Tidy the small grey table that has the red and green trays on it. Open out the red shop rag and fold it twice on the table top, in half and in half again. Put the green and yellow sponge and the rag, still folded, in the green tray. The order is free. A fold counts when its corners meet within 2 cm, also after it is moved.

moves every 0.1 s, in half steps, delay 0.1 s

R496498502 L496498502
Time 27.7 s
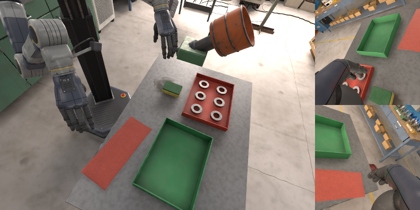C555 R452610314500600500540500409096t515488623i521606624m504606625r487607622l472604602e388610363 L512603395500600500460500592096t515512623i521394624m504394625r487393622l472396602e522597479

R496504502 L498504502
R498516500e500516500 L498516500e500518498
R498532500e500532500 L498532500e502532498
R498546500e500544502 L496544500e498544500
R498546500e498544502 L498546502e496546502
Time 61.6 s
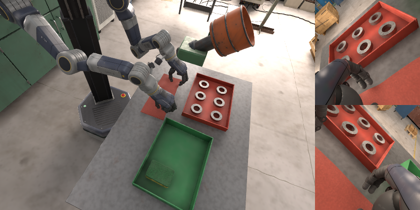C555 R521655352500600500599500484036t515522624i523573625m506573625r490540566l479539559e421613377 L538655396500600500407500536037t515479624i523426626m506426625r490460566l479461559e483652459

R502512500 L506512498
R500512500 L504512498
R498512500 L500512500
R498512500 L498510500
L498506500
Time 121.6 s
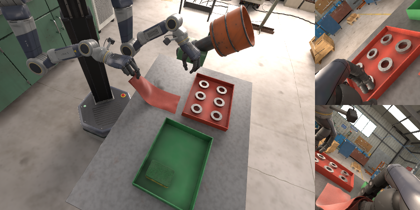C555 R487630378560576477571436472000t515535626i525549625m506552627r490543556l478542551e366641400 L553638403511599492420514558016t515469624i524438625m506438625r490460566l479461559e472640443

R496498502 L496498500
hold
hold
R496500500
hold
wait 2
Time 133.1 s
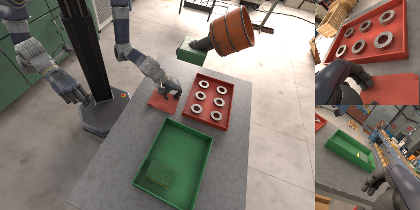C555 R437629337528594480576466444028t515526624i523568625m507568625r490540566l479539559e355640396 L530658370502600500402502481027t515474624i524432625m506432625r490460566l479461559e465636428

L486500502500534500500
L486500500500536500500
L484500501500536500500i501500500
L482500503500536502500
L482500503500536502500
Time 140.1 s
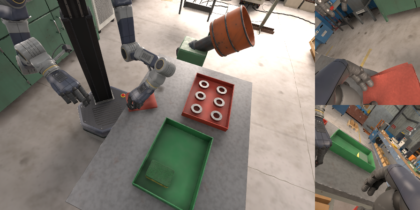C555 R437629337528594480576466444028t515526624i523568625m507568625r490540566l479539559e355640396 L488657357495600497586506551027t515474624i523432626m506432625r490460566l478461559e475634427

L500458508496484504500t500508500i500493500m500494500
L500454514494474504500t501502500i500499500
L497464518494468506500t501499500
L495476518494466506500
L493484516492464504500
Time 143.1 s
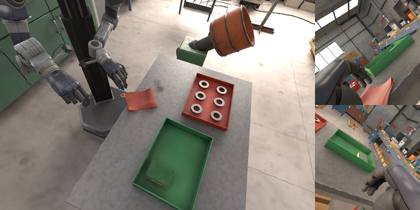C555 R437629337528594480576466444028t515526624i523568625m507568625r490540566l479539559e355639396 L467648375549574454449567553042t515482624i523424625m506424625r490460566l478461559e437629493

L484522505485472482500
L486524504485474480500e506524450
L490528502487474478500e502522446
L492532502487476478500e492518442
L494532502487476478500e482512441
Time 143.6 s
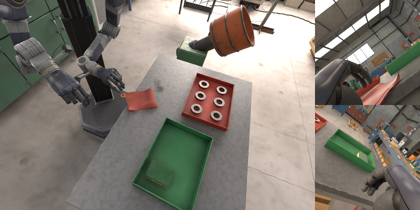C555 R437629337528594480576466444028t515526624i523568625m507568625r490540566l479539559e355639396 L464655376575554461453584527042t515482624i523424625m506424625r490460566l478461559e439636477

L494532502489476476500e470504435
L494534502489476476500
L494532500487478478500
L496520498492486486500
hold
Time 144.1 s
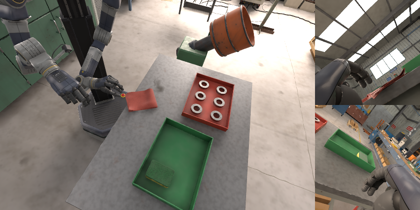C555 R437629337528594480576466444028t515526624i523568625m507568625r490540566l479539559e355639396 L463662377590534473467594510042t515482624i523424625m506424625r490460566l478461559e430636462

hold
hold
hold
hold
L502500502
hold
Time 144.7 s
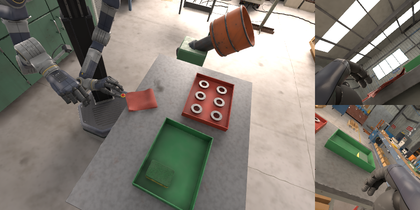C555 R437629337528594480576466444028t515526624i523568625m507568625r490540566l479539559e355639396 L463662377590534473467594509042t515482624i523424625m506424625r490460566l478461559e429635459

L502500502
hold
hold
L520498495
L542496491
L550496488
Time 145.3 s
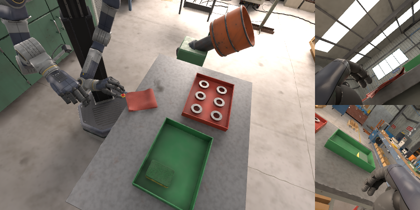C555 R437629337528594480576466444028t515526624i523568625m507568625r490540566l479539559e355639396 L466662376590534473467594509042t515482624i523424625m506424625r490460566l478461559e430636459

L548496488
L542496491
L534494493
L518496497
L506498502
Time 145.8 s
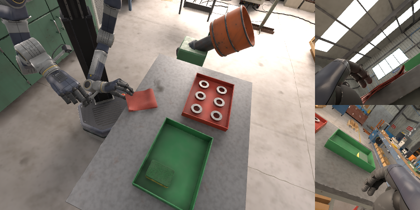C555 R437629337528594480576466444028t515526624i523568625m507568625r490540566l479539559e355639396 L477661372590534473467594509042t515482624i523424625m506424625r490460566l478461559e435638459

hold
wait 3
L500498502t500495500i501504500m500505500
L500496502500500502500
L500496502502500504500t500495500i500504500m500505500
L500496502502500504500t500496500i500505500m500505500
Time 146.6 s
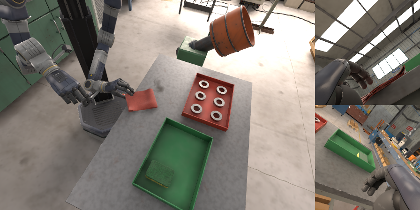C555 R437629337528594480576466444028t515526624i523568625m507568625r490540566l479539559e355639396 L477661372590535473467594510036t515478624i524427625m506428625r490460566l478461559e435638460

L500496502500500504500t500496500m500505500
L500496502500500504500t500496500i500505500m500505500
L500496502500500504500t500495500i500505500m500505500
L500496502500500504500t500495500i500505500m500505500
L500496502t500495500i500505500m500505500
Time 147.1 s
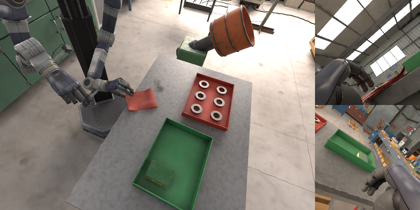C555 R437629337528594480576466444028t515526624i523568625m507568625r490540566l479539559e355639396 L477660372588538474463592511022t515472625i524434625m506436625r490460566l478461559e435638461

L500496502502500502500t500495500i500505500m500505500
L500496502t500495500i500505500m500505500
L500498502500500502500t500495500i500505500m500505500
Lt500495500i500505500m500505500
Lt500495500i500505500m500505500
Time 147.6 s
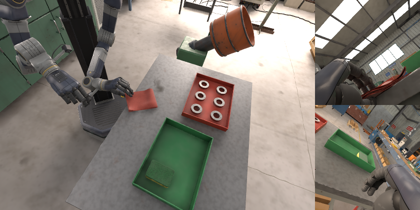C555 R437629337528594480576466444028t515526624i523568625m507568625r490540566l479539559e355639396 L477660372588541474461591512007t515465625i524442625m506444625r490460566l478461559e435638462

Lt500494500i500506500m500506500
Lt500492499i499507499m500507499
Lt500496498i499508498m500504498
Lt500490497i498505498m499506497
Lt501484495i498507497m499509495r500500498l500500499
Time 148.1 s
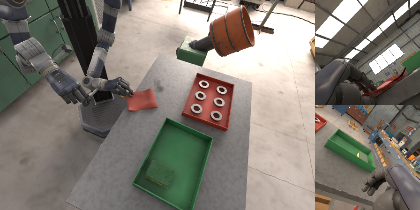C555 R437629337528594480576466444028t515526624i523568625m507568625r490540566l479539559e355639396 L477660373588541474461591511004t515466626i525447626m507446627r490460566l478461559e435638462

Lt501478493i497509496m499511494r500500497l501500497
Lt501478493i497510496
Lr500500497l501499497
Lr500500497e514506498
Ll500500498e526510495
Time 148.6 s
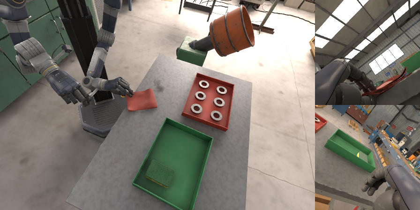C555 R437629337528594480576466444028t515526624i523568625m507568625r490540566l479539559e355639396 L477660372588540474461591511003t515463626i524446626m508445627r490460562l479460556e435638462

L502494502500500502500r500500497l500500498e530510499
L510468502502502512500l500500498e538510515
L516440499503506520500r500499497l500499498
L522428495501510522500l500499498
L528428491501510520500
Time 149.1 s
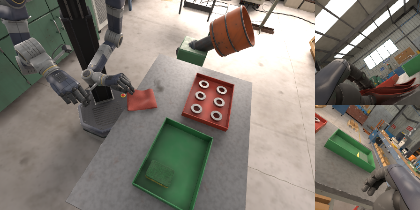C555 R437629337528594480576466444028t515526624i523568625m507568625r490540566l479539559e355639396 L479651372582549472453587514002t515463626i524446626m508445627r491460558l479460552e445640465

L536430487501512518500r499499499l500499499e516500513
L540430485501514518500
L544428485501514518500r499499499
L547426483499516516500r500498499
L553426476499516516500
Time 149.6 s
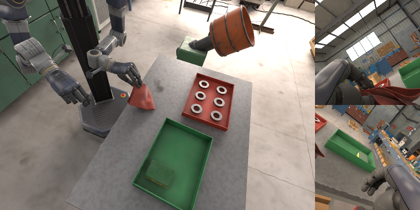C555 R437629337528594480576466444028t515526624i523568625m507568625r490540566l479539559e355639396 L489633367568564463439577522002t515463626i524446626m508445627r490458556l478459551e450641468

L557428470498518514500
L559436462500522508500
L559442452500524506500
L560446448500524502500
L562448444500526500500e601472459
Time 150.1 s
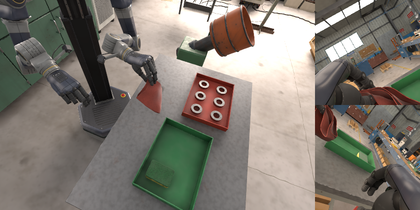C555 R437629337528594480576466444028t515526624i523568625m507568625r490540566l479539559e355639396 L505615355553570451438571534002t515463626i524447626m508445627r490457556l478459551e473641456

L562450440500526500500e599464463
L562452436500524500500e593456463
L560464428500520500500e581452461
L558478420500516498500e569450458
L551490414502510498500
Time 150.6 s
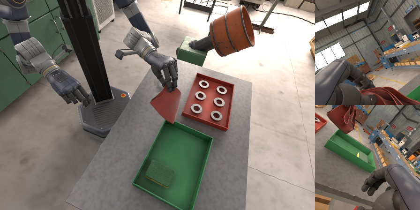C555 R438629337528594480576466444028t515526624i523568625m507568625r490540566l479539559e355639396 L521603336542570442448571547002t515463626i524447626m508445627r490457556l478459551e499631445

L547498410502508496500
L545504409502506496500
L543506411502506496500e526450443
L543506413502506496500e522448443
L543504415502506496500e512448440
